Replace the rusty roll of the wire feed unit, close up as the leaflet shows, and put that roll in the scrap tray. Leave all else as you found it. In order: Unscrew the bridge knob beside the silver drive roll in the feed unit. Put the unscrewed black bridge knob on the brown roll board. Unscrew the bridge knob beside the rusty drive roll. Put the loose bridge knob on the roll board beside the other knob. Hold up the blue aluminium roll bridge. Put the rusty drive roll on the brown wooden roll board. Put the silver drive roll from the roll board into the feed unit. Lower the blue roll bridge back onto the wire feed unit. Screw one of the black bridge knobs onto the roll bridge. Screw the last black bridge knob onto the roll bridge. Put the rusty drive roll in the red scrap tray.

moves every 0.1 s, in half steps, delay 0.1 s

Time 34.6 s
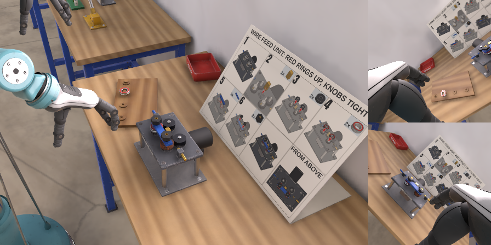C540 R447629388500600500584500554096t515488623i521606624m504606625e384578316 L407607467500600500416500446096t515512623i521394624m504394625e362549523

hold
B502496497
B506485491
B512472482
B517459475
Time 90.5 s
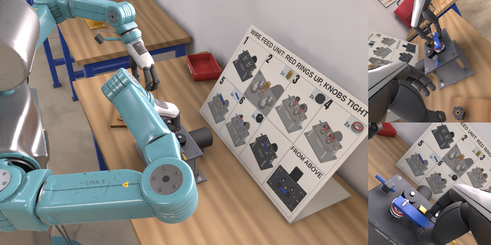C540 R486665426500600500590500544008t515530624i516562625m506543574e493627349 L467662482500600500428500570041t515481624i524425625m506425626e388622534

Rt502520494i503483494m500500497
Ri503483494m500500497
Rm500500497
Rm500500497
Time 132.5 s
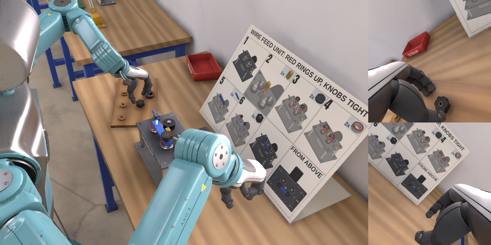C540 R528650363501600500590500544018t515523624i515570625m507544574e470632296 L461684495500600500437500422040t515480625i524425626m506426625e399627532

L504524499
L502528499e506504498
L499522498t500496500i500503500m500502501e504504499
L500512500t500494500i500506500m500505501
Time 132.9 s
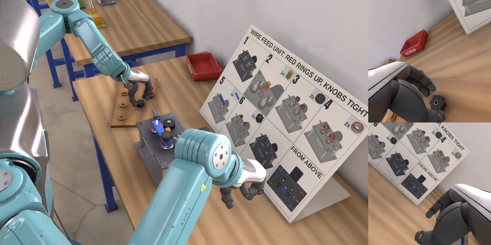C540 R528650363501600500590500544018t515523624i515570625m507544574e470632296 L461689495500600500437500422038t515480625i524426626m506426625e400628532

L500506500t500494500m500505500
Lt500494500i500506500m500506500
Lt500494500i500506500m500506500
Lt500499500i500501500m500506500
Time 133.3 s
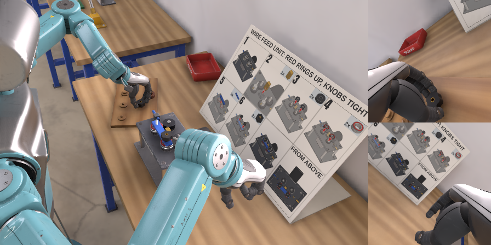C540 R528650363501600500590500544018t515523624i515570625m507544574e470632296 L461690495500600500437500422026t515473625i524432626m506432626e400629532

Lt500495498i499503499m500502499
Lt501487496i499506498m500504497
Lt501483495i499508498m500506497
hold
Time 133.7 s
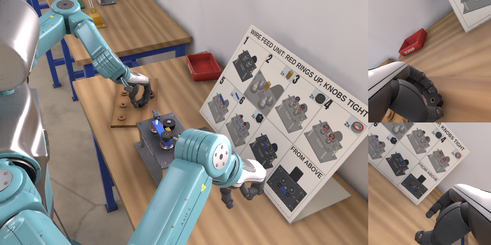C540 R528650363501600500590500544018t515523624i515570625m507544574e470632296 L461690495500600500437500422024t515472624i524434626m506434625e400629532

hold
hold
L500496500
L500478500
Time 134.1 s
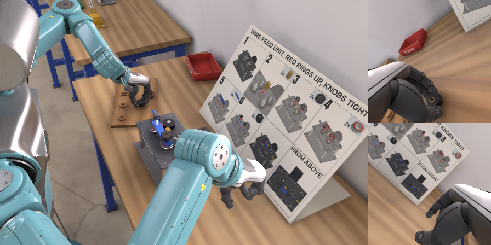C540 R528650363501600500590500544018t515523624i515570625m507544574e470632296 L461690495500600500437500422023t515472624i524434626m507434625e400629532

L500456500
L503428495
L503408491e497452492
L508398479e510444484
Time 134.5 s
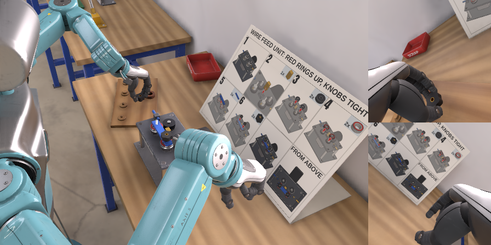C540 R528650363501600500590500544018t515523624i515570625m507544574e470632296 L461678495500600500437500422023t515472624i524434626m507434625e399622531

L511400465e525444475
L518410446t503486497e539442464
L523422429t503485496i498509497m499507497e546428449
L527442415e550420433
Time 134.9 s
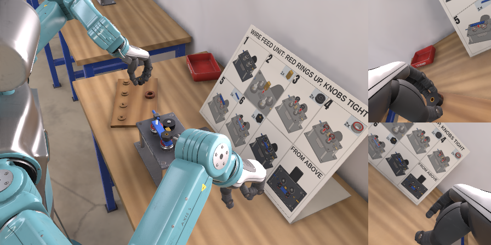C540 R528650363501600500590499544018t515523624i515570625m507544574e470632296 L464658486500600500437500422023t515472624i524434626m507434625e406609523

L533460407t502484495m500508497e554428421
L535474402t502482494i499510497e560450419
L534486398t502480494i499511497m500509497e558460414
L533496396e552462407
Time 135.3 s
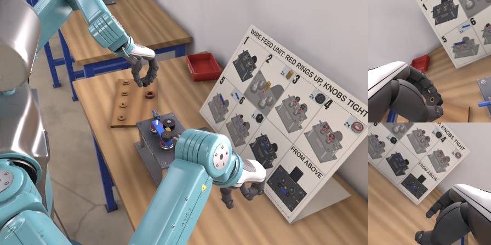C540 R528650363501600500590500544018t515523624i515570625m507544574e470632296 L471650466500600501437500422023t516472624i524434625m507434625e419597505

L534500398e549474406
L533508403e548492415
L528518413e544506422
L519530441
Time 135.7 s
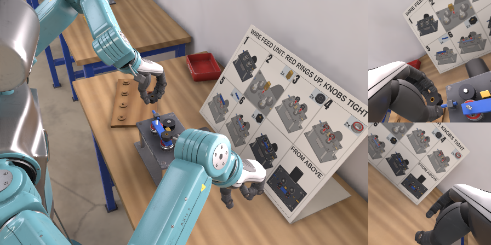C540 R528650363501600500590500544018t515523624i515570625m507544574e470632296 L478651444499600501437500422022t516472624i525434625m506434625e429594486

L510534472
L504522492
hold
hold
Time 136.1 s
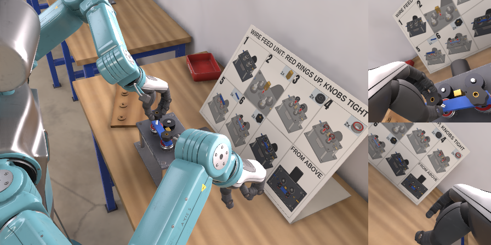C540 R528650363501600500590500544018t515523624i515570625m507544574e470632296 L480656438500600500437500422022t516472624i525434625m506434625e432596483

hold
L500502500
L497506499
L497510499
L500510500
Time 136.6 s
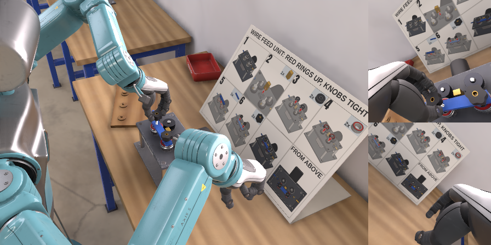C540 R528650363501600500590500544018t515523624i515570625m507544574e470632296 L480657438500600500437500422022t516472624i525434625m506434625e432597483

L500510500
L500510500
L500510500
L500510500
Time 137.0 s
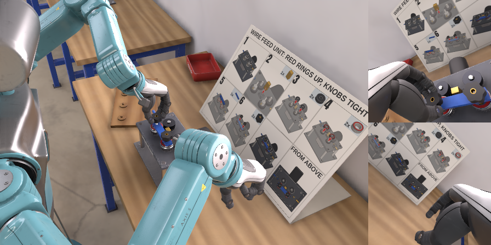C540 R528650363501600500590500544018t515523624i515570625m507544574e470632296 L480659438500600500437500422022t516472624i525434625m506434625e433598483

L500508500
hold
hold
L500504500498526501500
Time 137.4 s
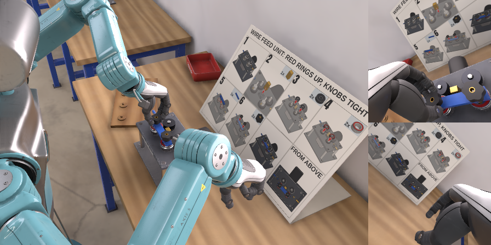C540 R528650363501600500590499544018t515523624i515570625m507544574e470632296 L480660438500600500437500422022t516472624i525434625m506434625e433598483

L500504500498556501500
L500504500500582500500e474510569
L502504499500592500500t501485496i498508498m500506498
L500504500500562500500t500495499i499503500m500502500
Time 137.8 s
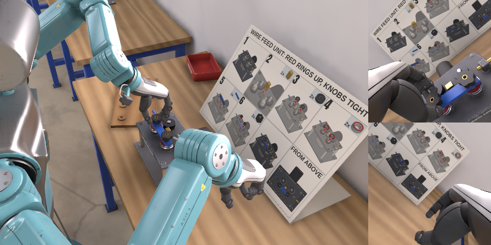C540 R528650363501600500590499544018t515523624i515570625m507544574e470632296 L480660438500600500405500469023t515472624i524434625m506434625e428600496

L502502499500524500500t500501500i500499500m500499500
L511502501t500501500i500499500m500499500
L519502506498502501500t500501500i500498500m500498500
L527502518t501500500i500497500m500497500
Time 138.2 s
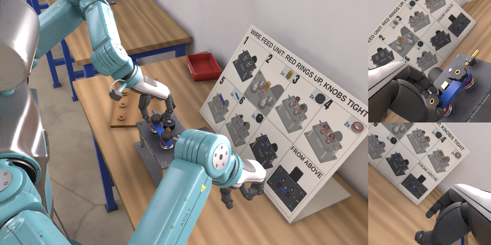C540 R528650363501600500590499544018t515523624i515570625m507544574e470632296 L482660439500600499403500475033t515481625i524432625m506433625e427602499

L533502529t501501499i500494500m500494500
L533502529t500500499i500492500m500492500e497506509
L531502523t499494498e497502505
L531502511t501488499
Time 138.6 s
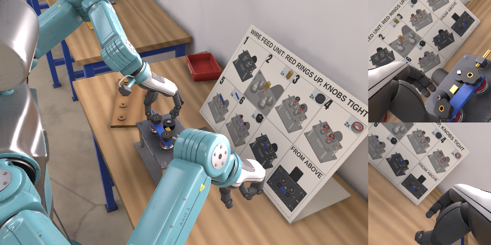C540 R528650363501600500590499544018t515523624i515570625m507544574e470632296 L487660444499600500403499475053t510493624i524424625m506425625e427603501

L529502499t504485499
L525500487t508486499
L517500482t508491500
L509498476t509495500
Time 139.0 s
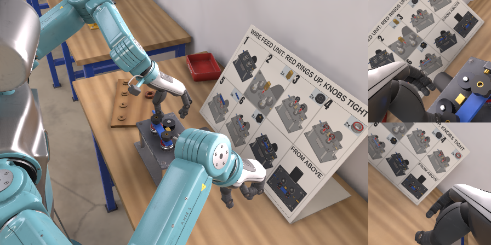C540 R528650363501600500590500544018t515523624i515570625m507544574e470632296 L492660442500600499403500475037t514476623i524424625m506424625e429604499

L498500475t506500501
L489502478t504504501
L482502483t502507502
L476502491t500509502
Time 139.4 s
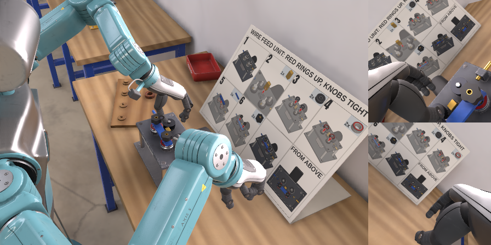C540 R528650363501600500590500544018t515523624i515570625m507544574e470632296 L490660438500600499403500474034t520473623i524424625m506424625e430604496

L473502501t497511502
L475502513t494513501
L481502519t491513501
L490502527t488512500
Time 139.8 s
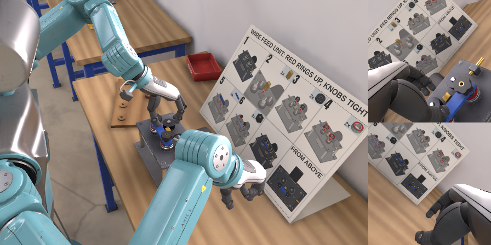C540 R528650363501600500590499544018t515523624i515570625m507544574e470632296 L486660438500600499403500474044t526483625i524424625m506424625e429603498

L498502532t487506500
L510502530t486498499
L520502523t488491499e494500508
L527500512t493488500
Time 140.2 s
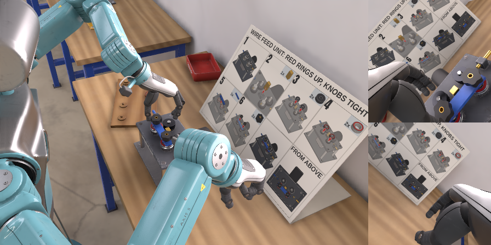C540 R528650363501600500590499544018t515523624i515570625m507544574e470632296 L487661444500600499403500474054t508493624i524424625m506424625e427604501

L526498502t499487500
L522500491t504487500
L517500482t507489500
L509500476t509492500
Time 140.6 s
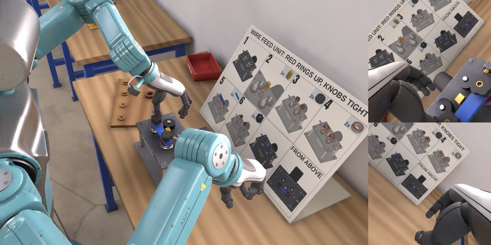C540 R528650363501600500590500544018t515523624i515570625m507544574e470632296 L491661443500600500403500474041t506480623i524424625m506424625e429604499

L500500475t510498501
L490500476t510502501
L481502481t508507502
L475504489t506510502
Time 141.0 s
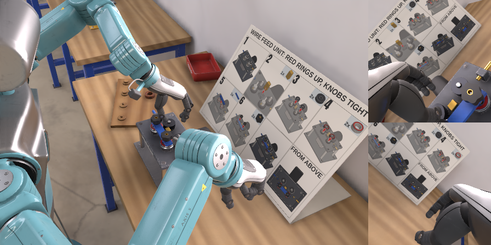C540 R528650363501600500590500544018t515523624i515570625m507544574e470632296 L490660438500600499403500474032t519471623i524424625m506424625e430604496

L473504501t502513502
L474504511t498515502
L479502520t493516501
L488502527t491514501
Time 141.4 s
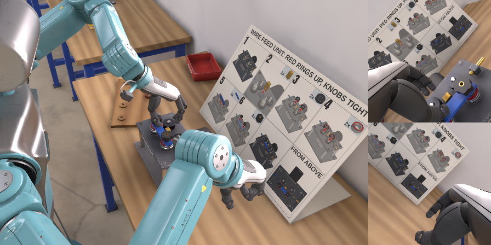C540 R528650363501600500590499544018t515523624i515570625m507544574e470632296 L485660439500600499403500474047t527486625i524424625m506424625e429603498

L498502532t487509500
L511502528t488501500
L520502523t487493499
L525500513t491487499e501500497
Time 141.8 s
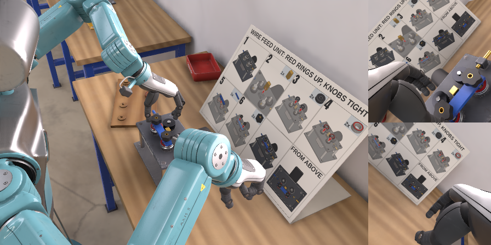C540 R528650363501600500590499544018t515523624i515570625m507544574e470632296 L486661443500600499403500474059t513499624i524424625m506424625e427604502

L526500502t496484499
L524498490t502484500
L520498483t506486500
L509500476t509490501
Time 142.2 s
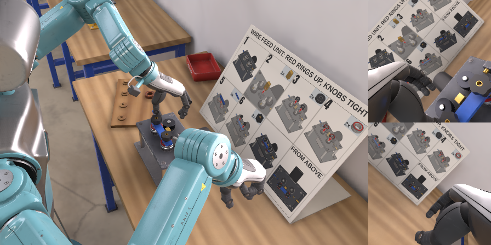C540 R528650363501600500590500544018t515523624i515570625m507544574e470632296 L491661443500600500403500474042t505481623i524424625m506424625e429604499

L499500473t510495501
L490502476t511500501
L482502483t509505502
L476502491t506509502
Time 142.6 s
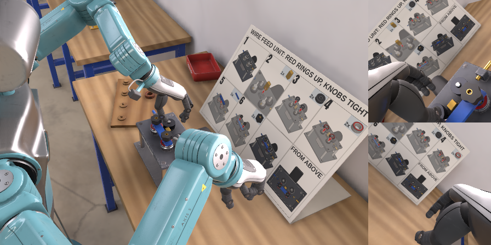C540 R528650363501600500590500544018t515523624i515570625m507544574e470632296 L490660438500600499403500474031t517470623i524424625m506424625e430604496

L472504499t503512502
L473504509t499515502
L479504520t494517502
L490502527t491516501
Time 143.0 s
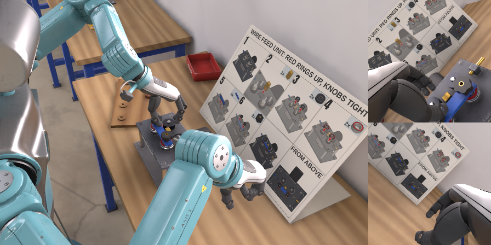C540 R528650363501600500590500544018t515523624i515570625m507544574e470632296 L486661438500600499403500474040t528479624i524424625m506424625e429603498

L498502532t489512500
L510502530t488504500
L518502523t487495500e494500508
L525502513t487488500
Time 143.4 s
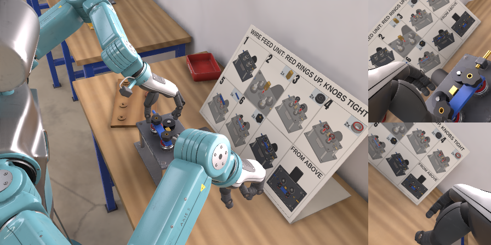C540 R528650363501600500590499544018t515523624i515570625m507544574e470632296 L486661443500600499403500474061t517500624i524424625m506424625e427604501

L528500503t491483499
L525500494t498481500
L520498483t505483500
L509498476t508487500
